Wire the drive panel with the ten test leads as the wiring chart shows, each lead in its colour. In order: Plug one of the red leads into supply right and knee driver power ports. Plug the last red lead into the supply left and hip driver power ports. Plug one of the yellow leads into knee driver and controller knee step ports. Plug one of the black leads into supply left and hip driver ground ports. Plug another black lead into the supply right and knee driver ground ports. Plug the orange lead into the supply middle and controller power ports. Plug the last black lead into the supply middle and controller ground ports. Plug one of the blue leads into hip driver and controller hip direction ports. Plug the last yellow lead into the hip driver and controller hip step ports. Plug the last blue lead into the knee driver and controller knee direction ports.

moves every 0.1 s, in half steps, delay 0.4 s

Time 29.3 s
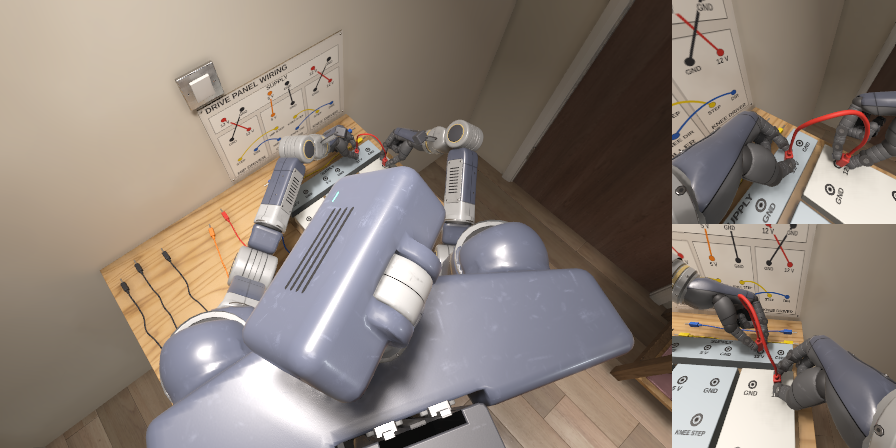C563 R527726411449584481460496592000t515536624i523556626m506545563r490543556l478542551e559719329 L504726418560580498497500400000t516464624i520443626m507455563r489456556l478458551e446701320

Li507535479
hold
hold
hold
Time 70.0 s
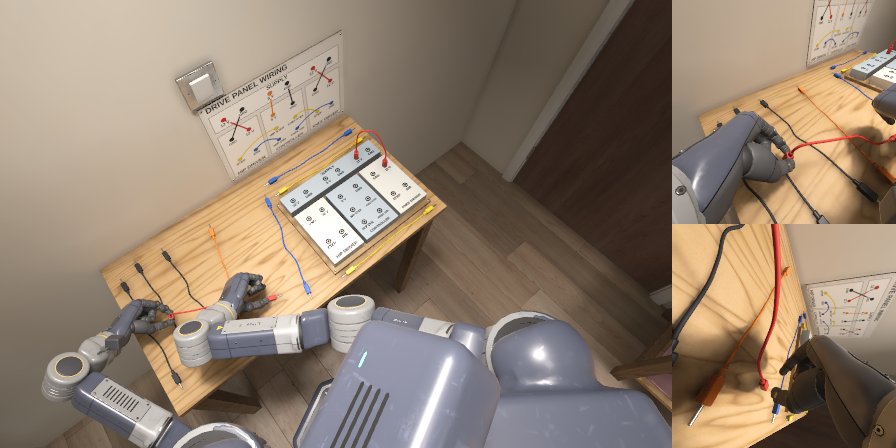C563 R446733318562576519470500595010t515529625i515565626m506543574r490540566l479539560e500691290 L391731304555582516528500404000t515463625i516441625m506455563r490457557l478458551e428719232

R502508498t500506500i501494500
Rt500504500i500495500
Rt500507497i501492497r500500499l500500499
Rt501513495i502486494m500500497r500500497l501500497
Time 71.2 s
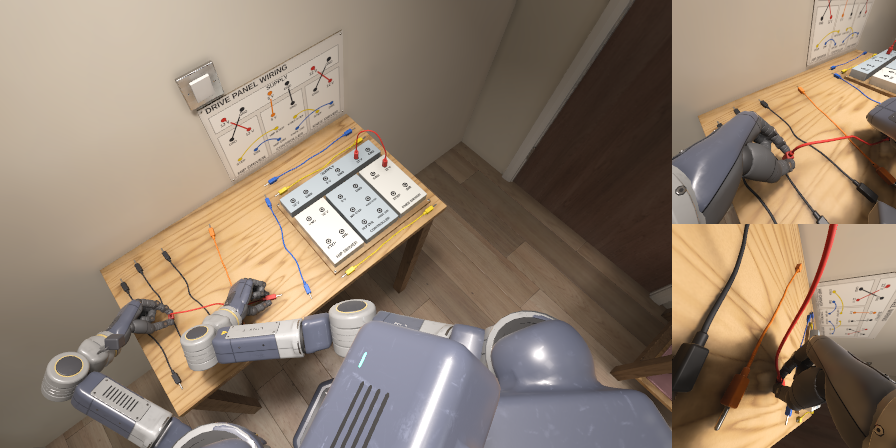C563 R446739317562576519470500595000t515535624i516558625m506544571r490540562l479539556e501694288 L391730304555582516528500404000t515463625i516441625m506455563r490457557l478458551e428719232

R513466573488498532500e551512554 L541476591500508500500t502490496
R513466573490498533500m500500497r500501499 L540474593502508502500e469476539
R513466573490498533500m500501498r500501499l500501499 L540474593502508500500t502488496i501510497e468472543
R513466573488498534500 L541474591502508500500t502487496i502513496r500500499
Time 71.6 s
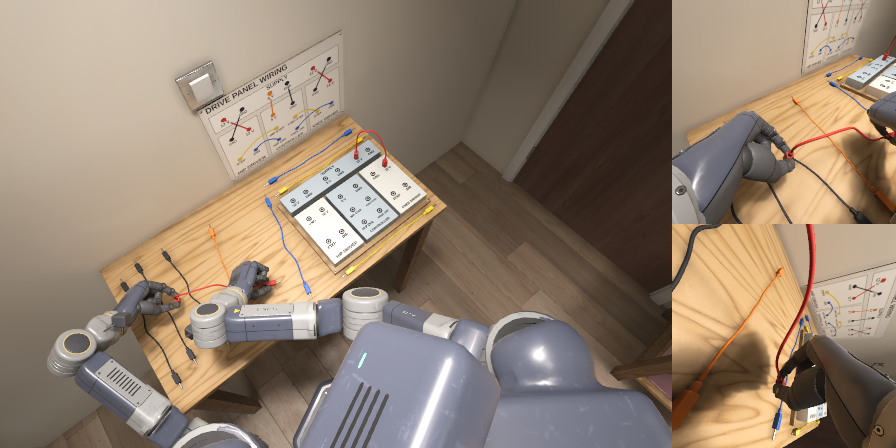C563 R447732326550585517468500595001t515535624i516558626m506544567r490540559l479539553e507696296 L396726315556582514525500403000t515463625i516441625m506455563r490457557l478458551e425718236

R515468574488496534500r499501499 L543476591500508500500t501486495i502514495
R517468574490496533500 L543476591500506500500t501485495i503517494
R522468569490498533500 L547476588502506500500t501483494i503518493
R528472562490498533500 L553480581502508500500
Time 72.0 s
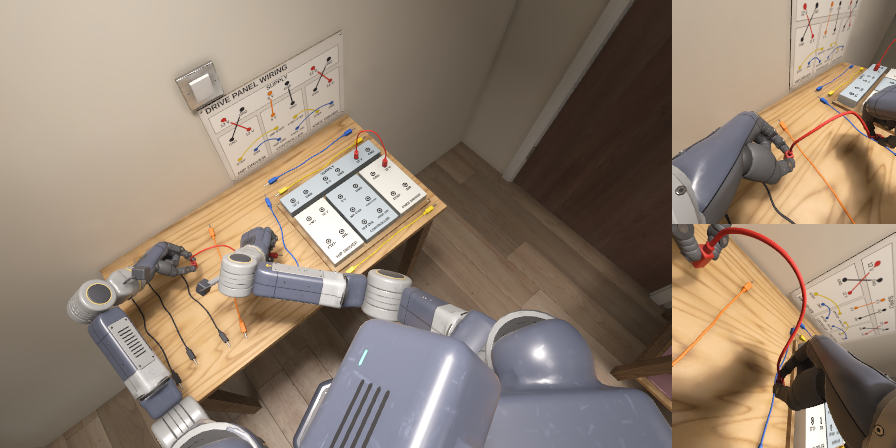C563 R449725343527596509466501594001t515535624i516558626m507545564r490541558l479541552e518699306 L404721336557582510518500402000t516462624i516440625m506455563r490457557l478458551e418712245

R542482550490498533500 L567488569502508502500
R554490540488498532500 L581494557502506502500
R563494534488496532500 L589498548502506500500
R568496530490496533500 L591500547500508500500t501489496i502513495m500500499
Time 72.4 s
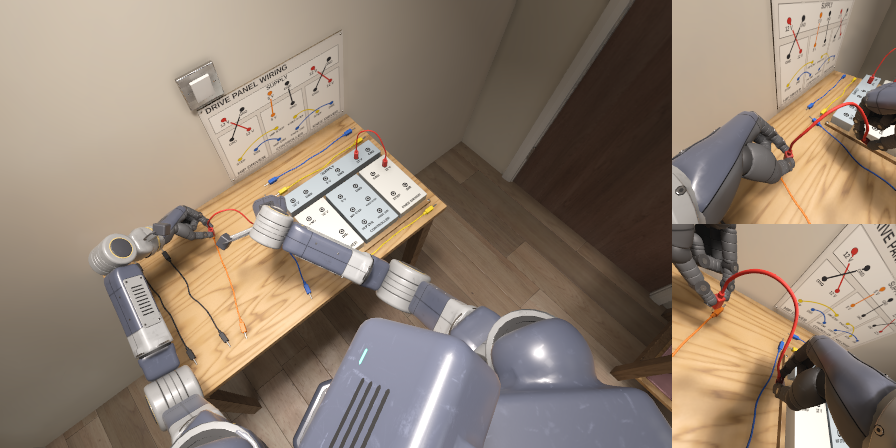C563 R451719358502600501464500593001t515535624i516558626m507545564r490542557l479541552e527701311 L414716356557582507512500401000t515462624i516441625m506455563r490457556l478458551e414705258

R568498528490498533500 L594502545500508500500t501493498i502509497e522486538
R568498528490498531500t501508498i502491497r500501499 L594502545502506500500e522486538
R568498528488498530500t500507498i501492497 L592502545502506500500t501490497i502510497
R564500526488498530500 L588504542500508500500t501491497i501509497m500500501
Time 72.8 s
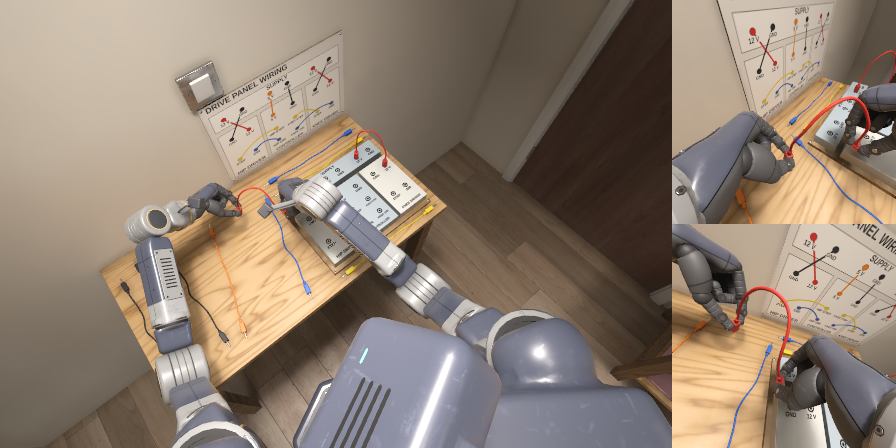C563 R462717367477597492462499592001t515535624i516558626m507545564r490542557l479541552e539707310 L431715369557582503506500400000t515462624i516441625m506455563r490457556l478458551e418701269

R551508521492498523500t501508498 L571512533500506500500
R536518515495498515500 L549518521t501489496i501511496
R517520505496500509500 L525518510t500491497i501510497
R504516499 L508514501502500500500t500492498i501509498
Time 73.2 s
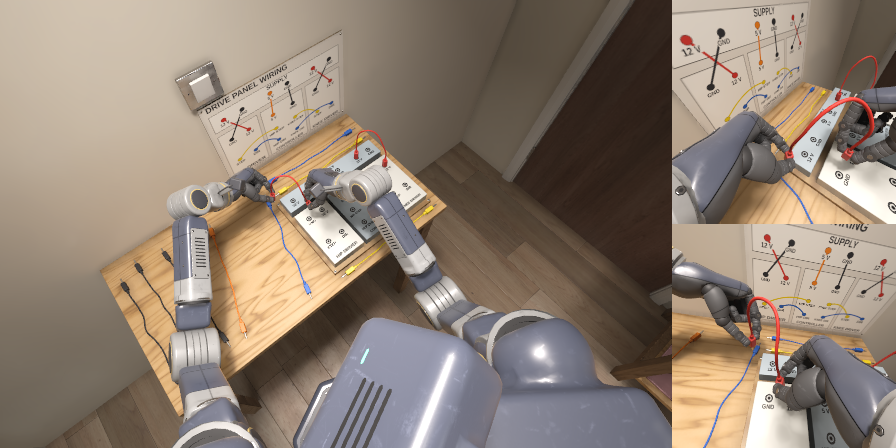C563 R476716373455588484461497592001t515535624i516557625m507545564r490542556l479541552e549713305 L451716379557582500500500400000t515463625i516441625m507455562r490457556l478458551e423698277

R500508498 L500508498
Lt501492498
hold
hold
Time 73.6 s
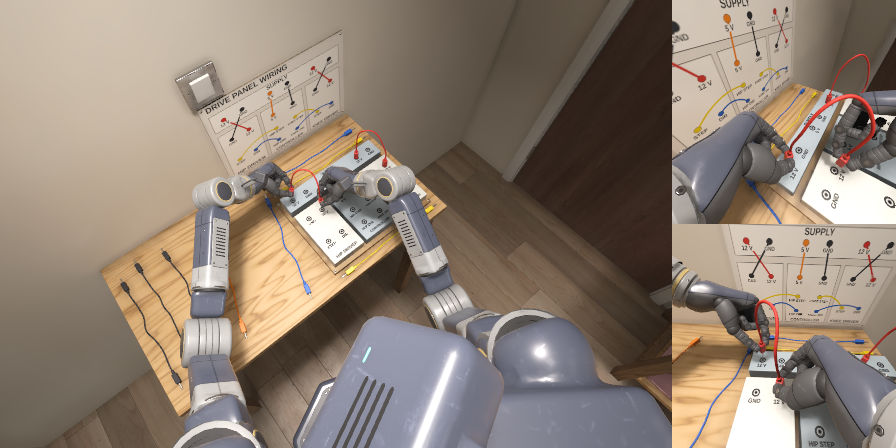C563 R482720376446582480461497592001t515535624i516557625m507545564r490542556l479541552e553715301 L460720384557582499498500400000t515463624i516440625m507455563r490457556l478458551e428697282

hold
hold
R498498498
hold
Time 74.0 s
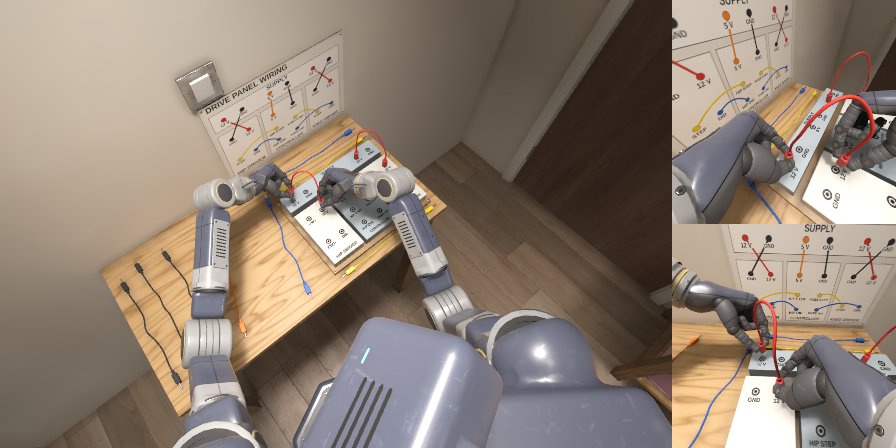C563 R482720376446582480461497592001t515535624i516557625m507545564r490542556l479541552e553716301 L460721384557582499498500400000t515463625i516440626m507455563r490457556l478458551e428697282

hold
R500498498
hold
hold
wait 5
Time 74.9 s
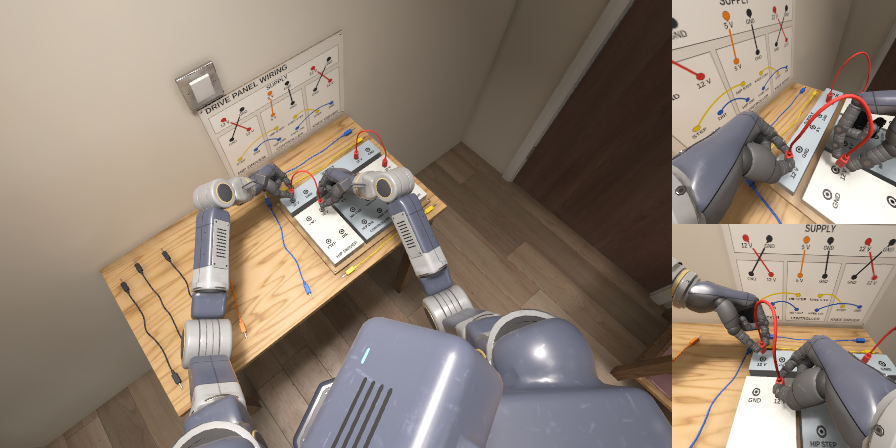C563 R482720376446582480461497592001t515535624i516557625m507545564r490542556l479541552e553716301 L460721384557582499498500400000t515463625i515440626m507455563r490457556l478458551e428697282

hold
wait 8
Lt500492498i502510497r500500501
hold
hold
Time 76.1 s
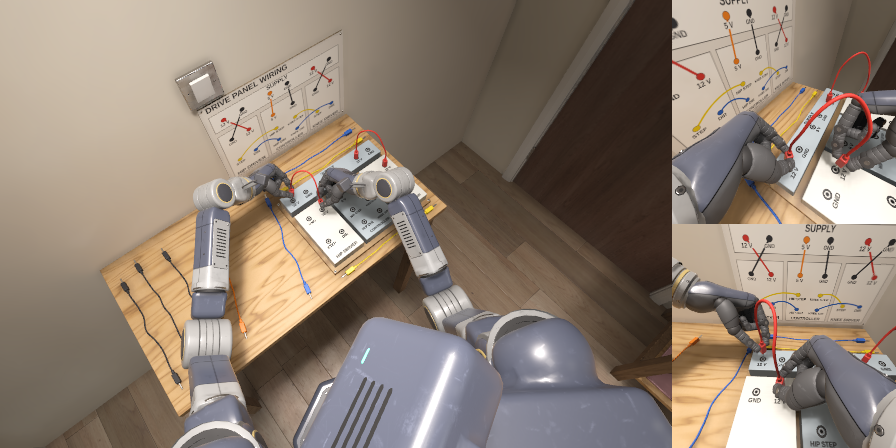C563 R482720376446582480461497592001t515535624i516557625m507545564r490542556l479541552e553716301 L460721384557582499498500400000t515463625i515440626m507455563r490457556l478458551e428697282

hold
hold
hold
hold
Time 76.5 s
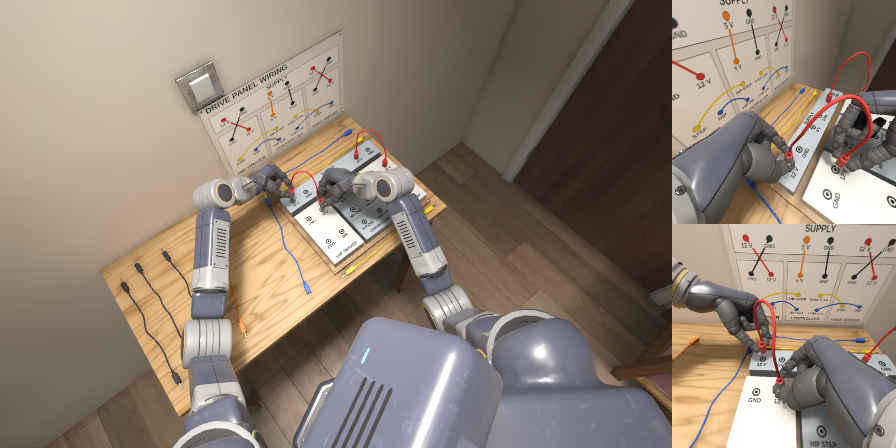C563 R482720376446582480461497592001t515535624i516557625m507545564r490542556l479541552e553716301 L460721384557582499498500400000t515463625i516441626m507455563r490457557l478458551e428697282

hold
hold
hold
hold
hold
